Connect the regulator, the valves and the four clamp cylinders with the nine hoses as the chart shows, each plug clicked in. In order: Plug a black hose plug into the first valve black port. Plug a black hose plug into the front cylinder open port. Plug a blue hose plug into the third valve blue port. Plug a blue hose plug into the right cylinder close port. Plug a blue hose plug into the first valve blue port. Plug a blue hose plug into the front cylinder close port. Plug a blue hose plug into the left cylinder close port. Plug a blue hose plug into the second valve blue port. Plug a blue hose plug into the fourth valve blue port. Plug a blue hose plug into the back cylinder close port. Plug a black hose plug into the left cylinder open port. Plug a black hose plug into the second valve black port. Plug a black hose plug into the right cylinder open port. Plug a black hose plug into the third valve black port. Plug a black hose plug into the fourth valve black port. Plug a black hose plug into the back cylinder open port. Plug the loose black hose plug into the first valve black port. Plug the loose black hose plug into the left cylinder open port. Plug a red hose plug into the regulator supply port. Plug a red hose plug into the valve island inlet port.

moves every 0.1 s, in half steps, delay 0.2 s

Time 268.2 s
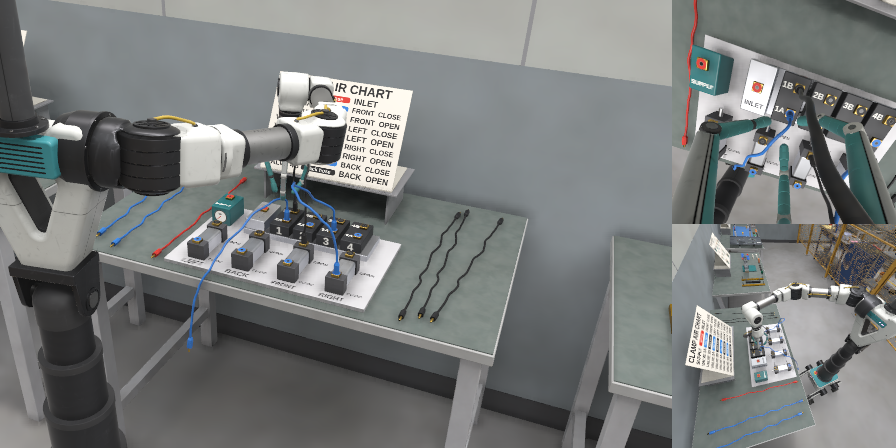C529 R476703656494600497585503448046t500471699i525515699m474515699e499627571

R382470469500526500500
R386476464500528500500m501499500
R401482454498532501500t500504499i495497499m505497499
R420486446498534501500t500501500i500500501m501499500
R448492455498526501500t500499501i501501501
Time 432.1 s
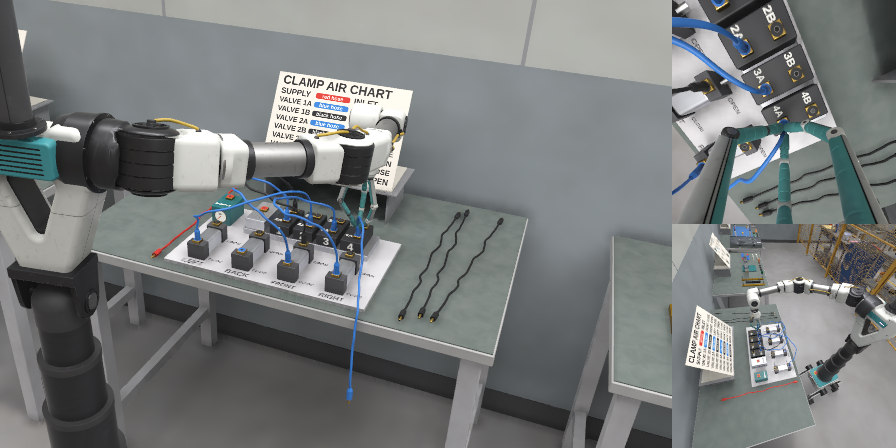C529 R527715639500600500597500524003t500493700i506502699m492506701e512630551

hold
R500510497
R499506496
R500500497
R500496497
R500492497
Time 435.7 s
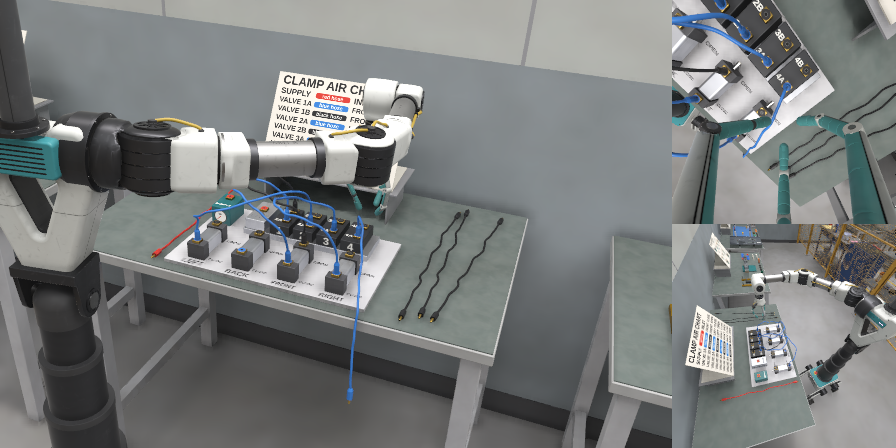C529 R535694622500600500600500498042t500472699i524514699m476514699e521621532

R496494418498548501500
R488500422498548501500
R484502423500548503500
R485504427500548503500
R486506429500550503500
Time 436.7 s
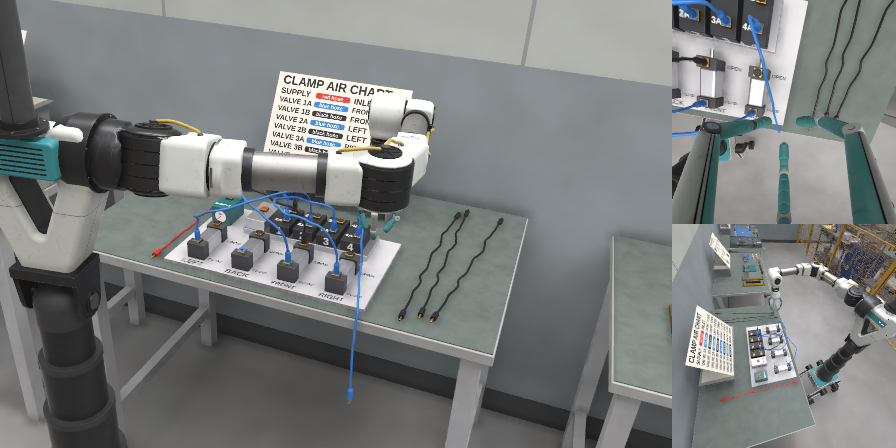C529 R534693588499600500575501434040t500473699i523513699m477513699e525617499

R489514429500548503500
R486518434500548503500
R484522439500548503500
R481530441501548502500
R479534442501548502500
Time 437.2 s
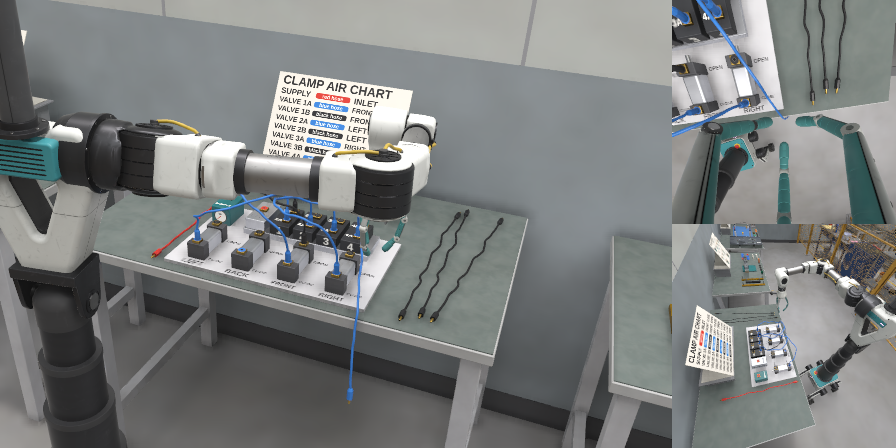C529 R533695575497600500552502414041t500473699i524514700m477514699e524613486

R476538442501548502500i498499499m501499500e485488450
R478540441501548504500i499500500m500499500
R479540442503550503500
R479540442503550503500
R478540444503548503500i499499500m501500500
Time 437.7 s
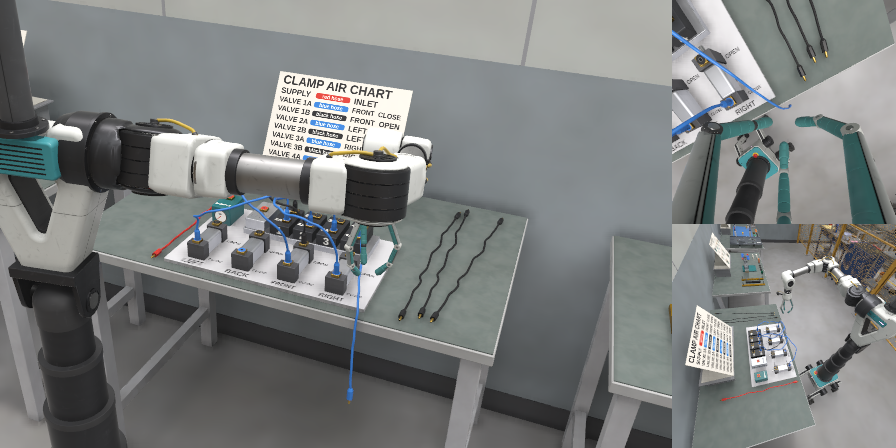C529 R529702563497600502519502402040t500473699i523513699m477513699e520610475

R478538444503548503500t500501500i500499500
R479540442501548504500
R478542444500548503500
R479544445501548502500e482492465
R479550452501548502500
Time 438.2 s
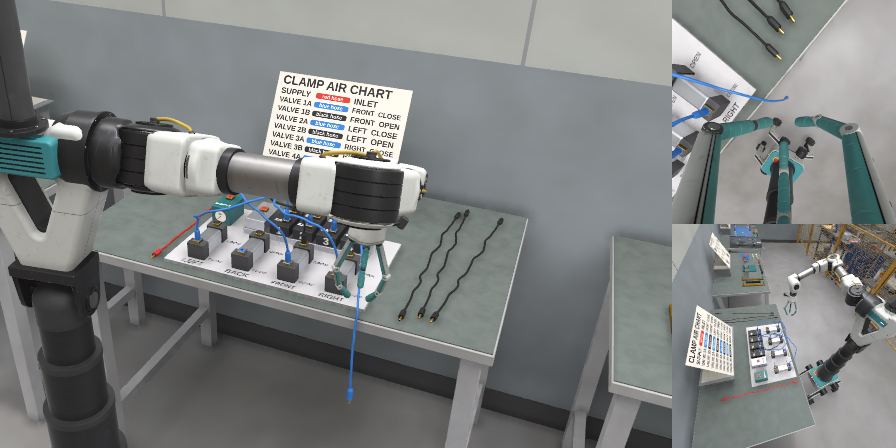C529 R525711552496600505485504401039t500474699i522513700m478513699e517606465

R483558460504548502500i498499500m501500500
R486568473504548502500i499500500m500500501
R488576482504548502500m499500500
R491580486503548500500m499500500
R493582488504548499500m501500500e513520523
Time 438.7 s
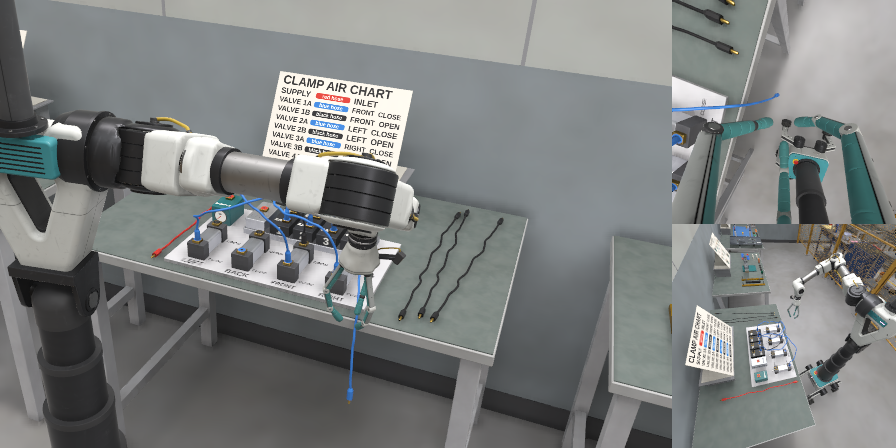C529 R522723542496600508449505414037t500474699i521512700m478513700e514605460

R494582489504548499500t500501500m501500500
R494584489506550501500
R495582491506550501500
R494582492506548501500
R494582492504548499500
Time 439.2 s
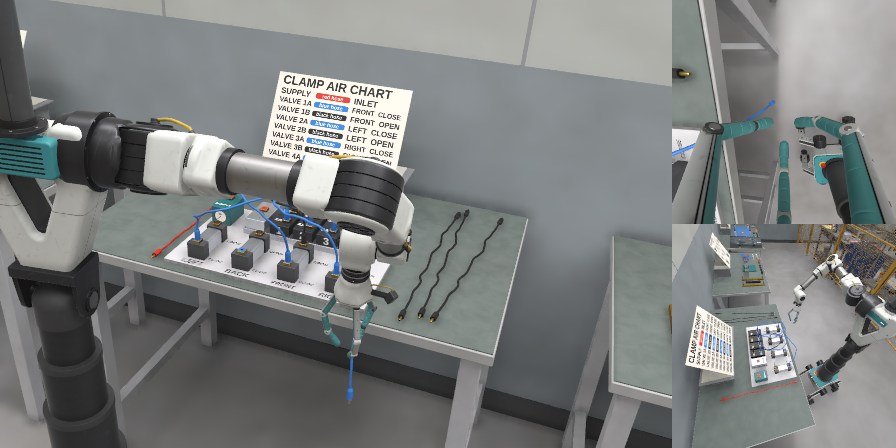C529 R521740540499599512423507437037t500475699i521512700m478513700e517608465

R492582493504546499500i499499499m501499499
R496578498503542500500i500499500m500499500
R498574507503536500500
R501568517503528500500
R504564527502518499500i500501500
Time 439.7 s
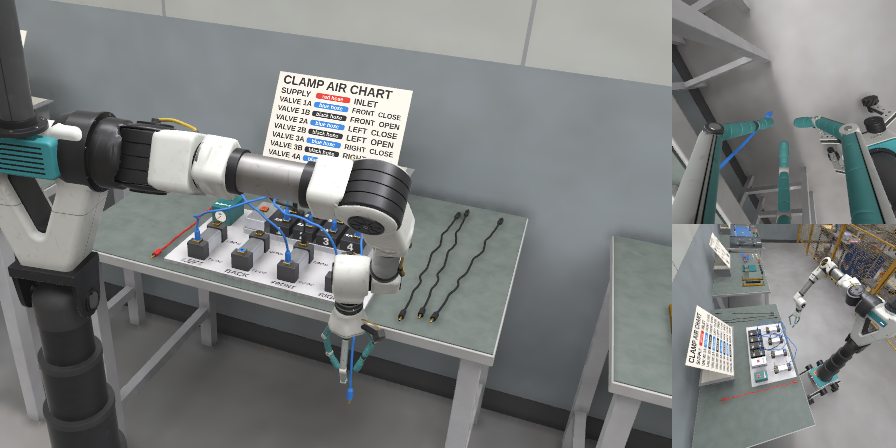C529 R520758539503599514406508466035t500475699i521512699m479512699e521613476

R507558538
R510556544
R509546539
R506534533
R502518519
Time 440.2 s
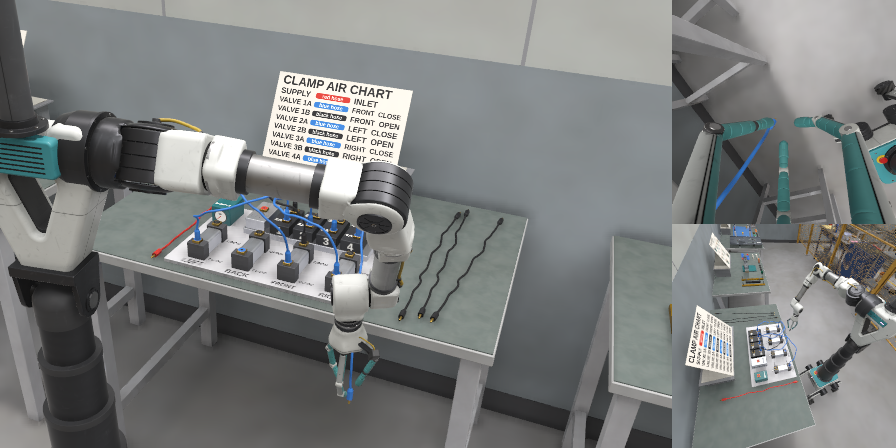C529 R522772544505599515403508479036t500475699i521512700m478512700e524621491

hold
hold
hold
hold
hold
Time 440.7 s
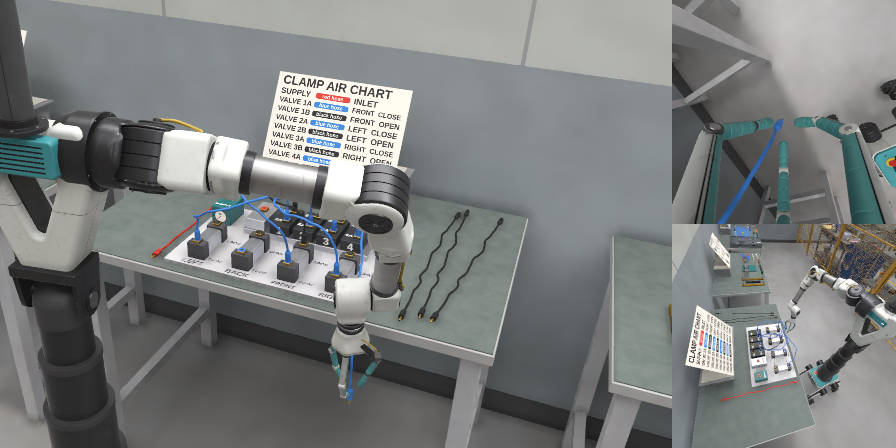C529 R524777549505599515403508479036t500475699i521512700m478512700e525625497

R494496499
R494496502
hold
hold
R494498499
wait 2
R496502501t500502500i497498499m504498499
R497508505t500506498i491495497m509495497
R494516512t500501500i498499500m502499500
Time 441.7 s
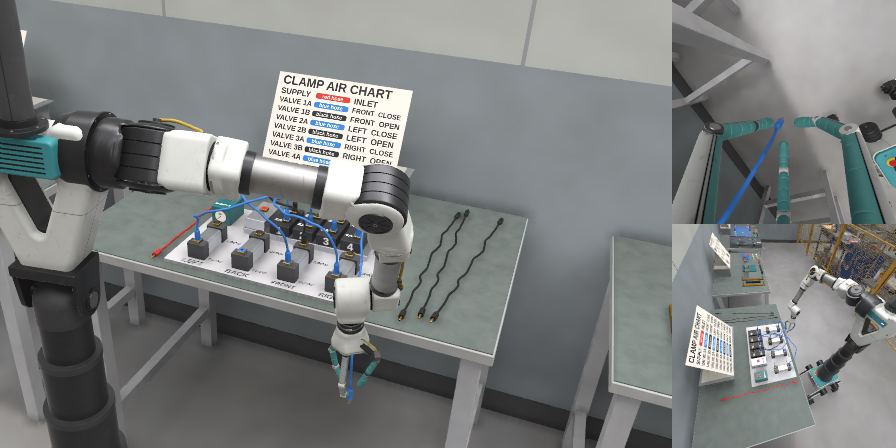C529 R524777549505599515403508479036t500475699i521512700m478512700e525625497

R497520518t500505499i494496499m506497499
R496522521t500499502i503501502m497502502
R499522521t500501500i497498500m503499500
R498518517t500508498i490494497m511494497
R497514513t500501500i499500500m501500500
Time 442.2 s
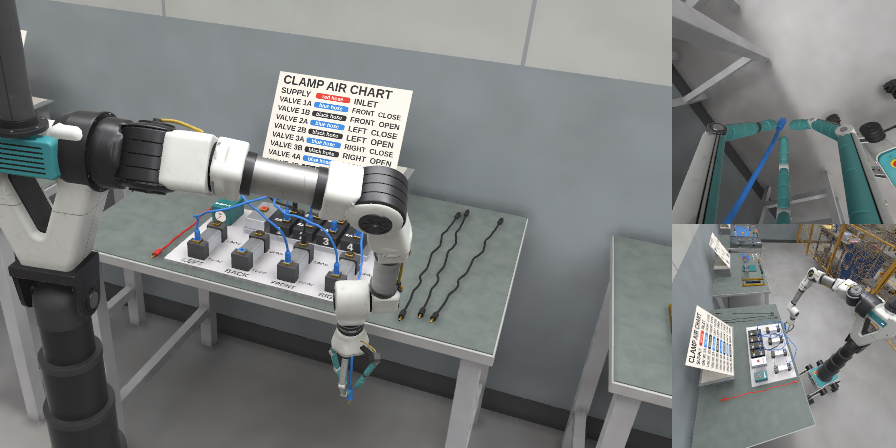C529 R524780552505599515403508479022t500481699i515508698m485508698e525628502

R495508507t500503499i497498499m503498499
R494504505t500497501i506504502m493504502
Rt500499501
hold
Ri502501501
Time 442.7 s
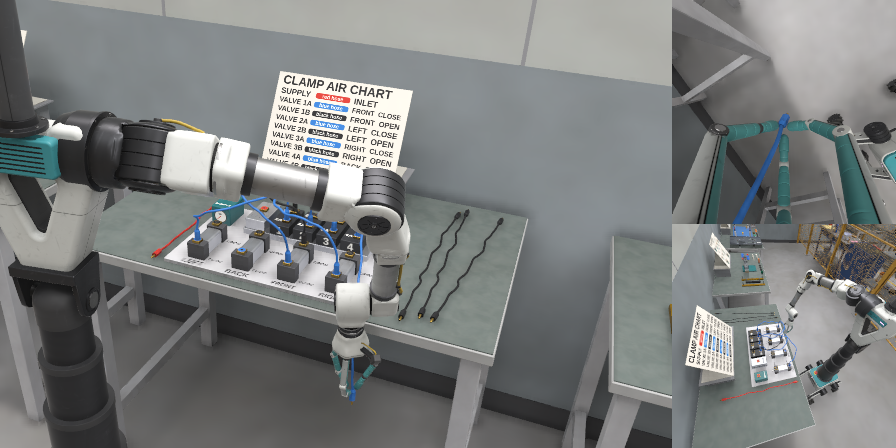C529 R524784555505599515403508479015t500484698i511506698m489507698e524631506

hold
Rt500504499i495497499m505497499
Rt500502500i498499500m501499500
Rt500504500i496498500m503498500
Rt500503501i497498501m503499501
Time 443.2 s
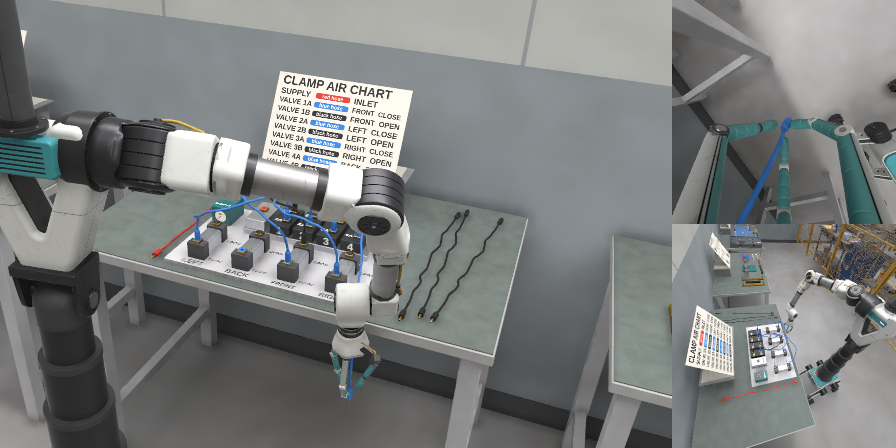C529 R524784555505599515403508479021t500483699i515509699m485508699e524631506

Rt500504500i496498500
Rt500505500i496497500m504498500
Rt500505500i495497500m504497500
Rt500505500m504497500
Rt500501500i499499500m501499500
